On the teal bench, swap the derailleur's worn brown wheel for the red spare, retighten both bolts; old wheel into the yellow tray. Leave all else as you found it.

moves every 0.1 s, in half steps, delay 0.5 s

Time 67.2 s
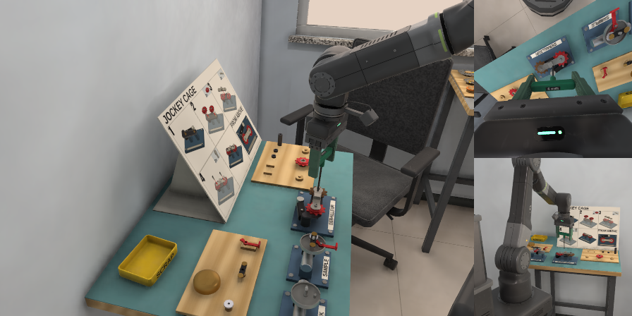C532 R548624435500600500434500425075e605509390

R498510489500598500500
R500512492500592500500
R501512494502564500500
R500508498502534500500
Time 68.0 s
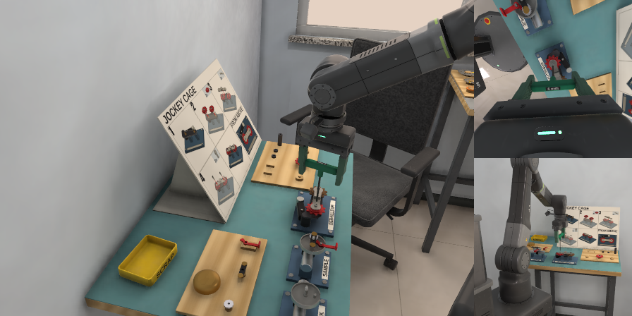C532 R546627430500600500419501558075e603509388

R500504498
R500510498
hold
R502502500
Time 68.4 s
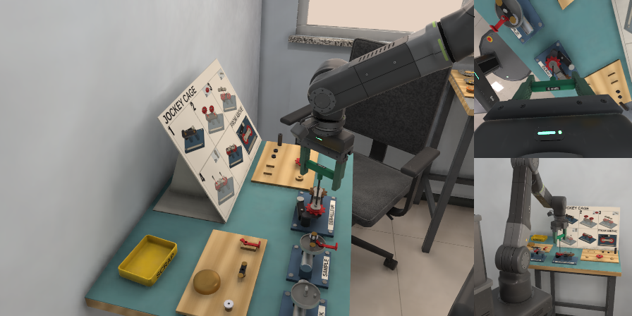C532 R546628429500600500429500570075e603509388

hold
hold
R502502498500456500500
R502502498500410500500
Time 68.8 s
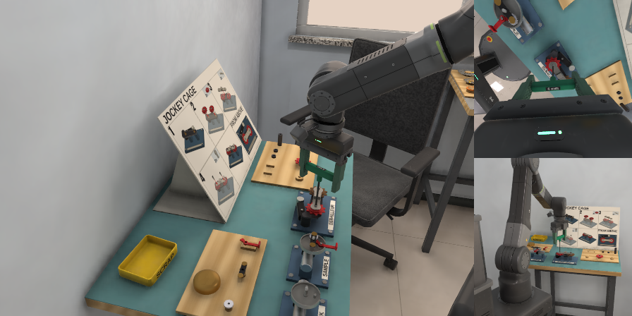C532 R546629429501600500429500570075e602510389

R502502500500392500500
R502502500500390500500
R502502500500390500500
R500502500500390500500
R500502500500392500500
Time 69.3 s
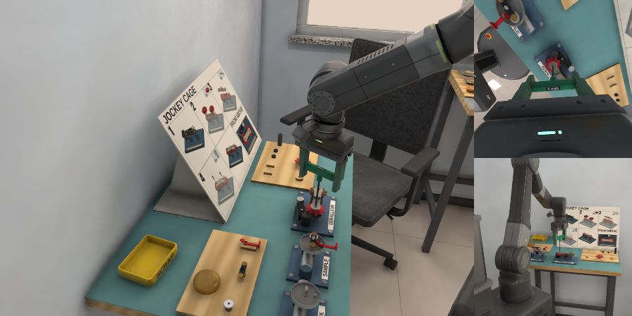C532 R546629429500600500420500560075e602510389

R500502500500392500500
R500502500500390502500
R500502500500390502500
R500502500500392502500
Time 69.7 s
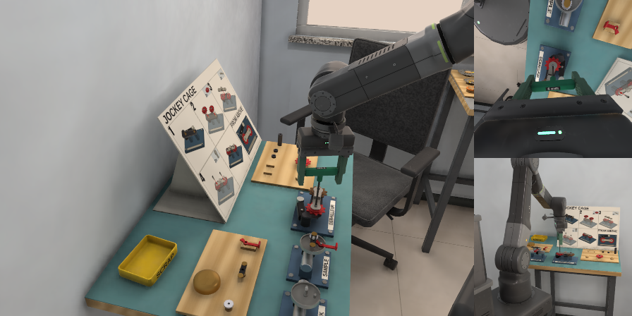C532 R546629429500600500401500483075e602510388

R500502500500392502500
R500502500500390502500
R500502500500390502500
R500502500500390502500
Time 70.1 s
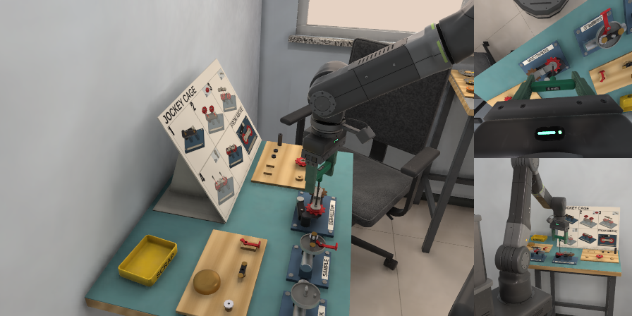C532 R546629429500600500445500416075e602510388

R500502498500392502500
R500502498500392500500
R500502498500390500500
R500502498500390502500
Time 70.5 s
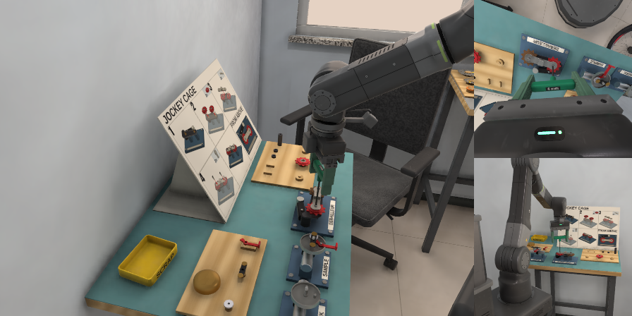C532 R546629429500600500524500403075e602510389

R500502498498390502500
R500502498498390502500
R500502498498392502500
R500502498500392502500
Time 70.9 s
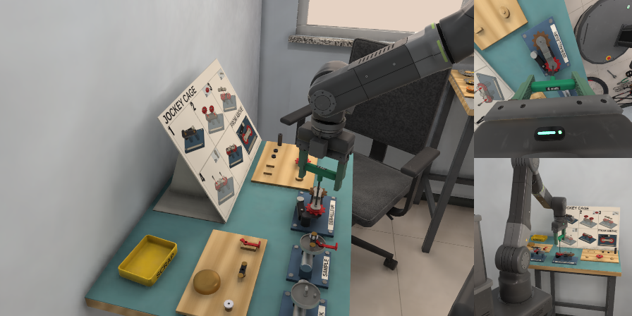C532 R546629429500600500587500452075e602510389

R500502498500398500500
R500496498498436500500
R502490498498484502500
R502490498500542502500
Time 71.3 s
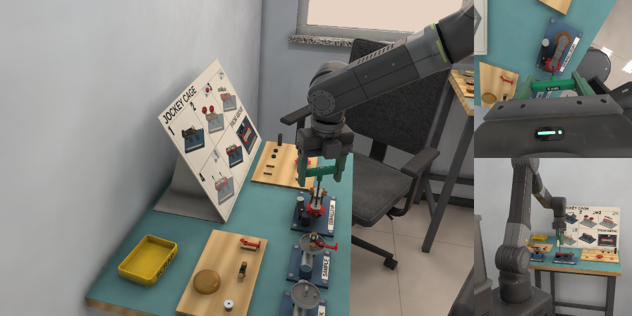C532 R546629429500600500595500532075e602510389

R500494498500586500500
R500498500500602500500
R502498500500606500500
R502498498500608500500
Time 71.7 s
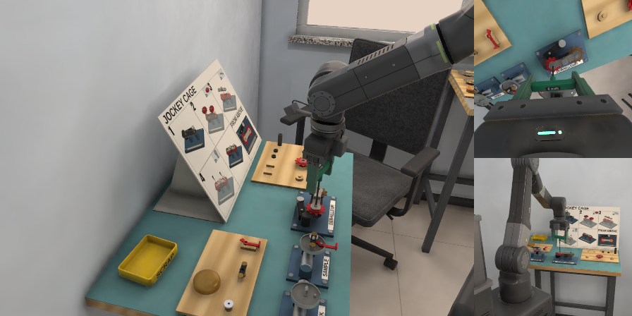C532 R546629429501600500554499584075e602510388

R502500498500606500500
R502500498500606498500
R502498500500606498500
R500498500502606500500
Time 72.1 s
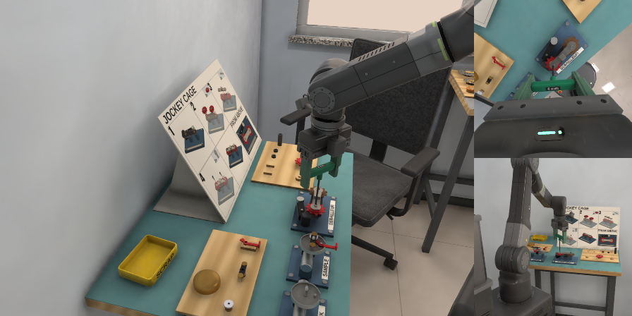C532 R546628429500600500589500546075e603509388

R502498500502608500500
R502498498500608500500
R502500498500608500500
R502500500500608500500
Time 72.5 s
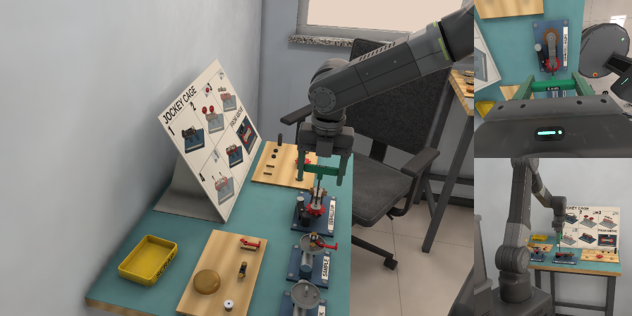C532 R546628429500600499594500467075e603509388

R502498500500606500500
R502498500500606500500
R502498498500608500500
R502500498500608500500
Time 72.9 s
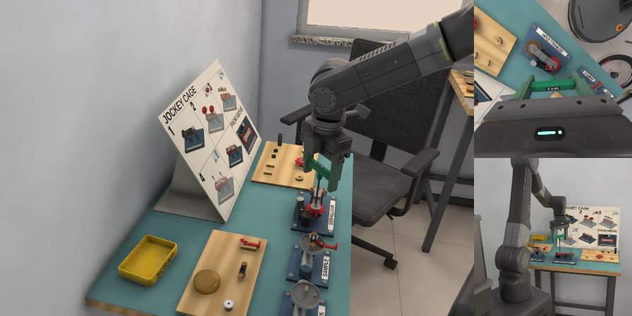C532 R546628429500600500540500408075e603509388

R500500498500606500500
R500498500500606500500
R502498500502608500500
R502498498502608500500
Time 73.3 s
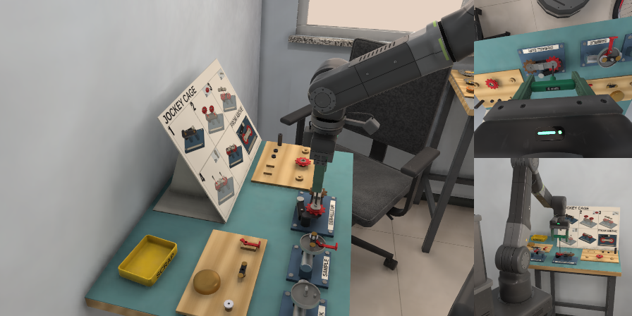C532 R546628429500600500460500408075e603509388

R502498498500606500500
R502498500500606500500
R502500500500608500500
R502500498500608500500
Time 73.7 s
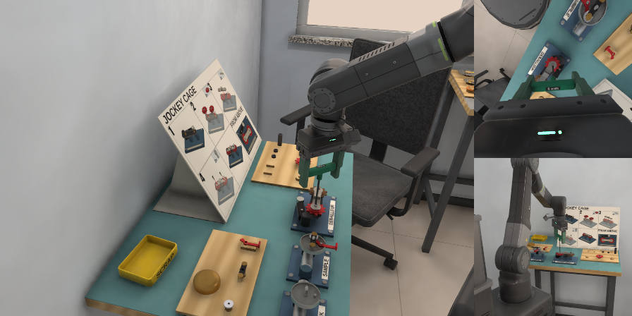C532 R546628429500600500406500466075e603509388

R502498498502600500500
R502498500502562500500
hold
hold
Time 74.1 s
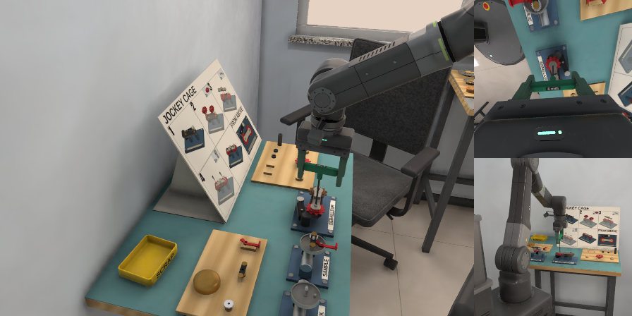C532 R546628429500600500411500546075e603509388

R502498498500500500500
hold
R502500498
R500506498
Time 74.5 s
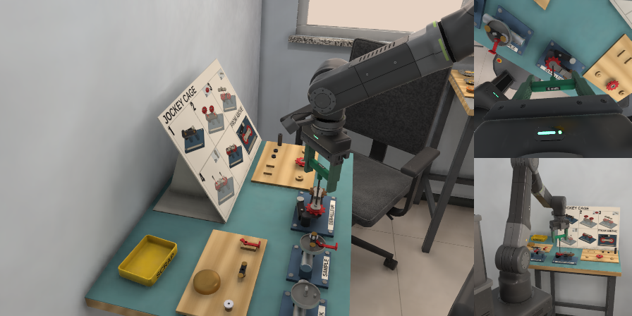C532 R546628429500600500459500591075e603509388

R500510498
R502506500
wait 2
R502502498500456500500
R502502498498410500500
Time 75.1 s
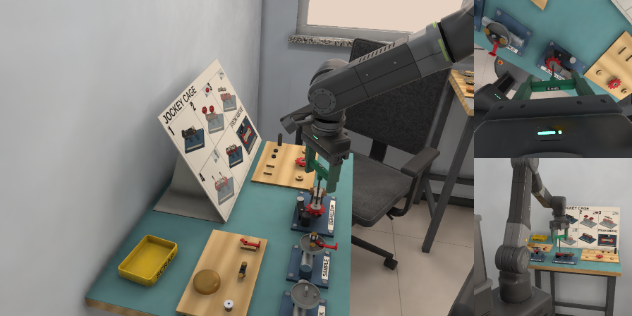C532 R546629429500600500460500592075e602509388

R502502498498394500500
R502502500498392500500
R502502498500390500500
R502502500500392500500
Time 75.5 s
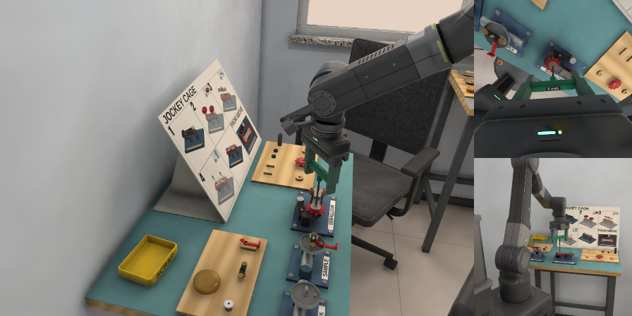C532 R546629429500600500460500592075e602510388

R500502500500392500500
R500502500498392500500
R500502500500390502500
R500502500500390502500
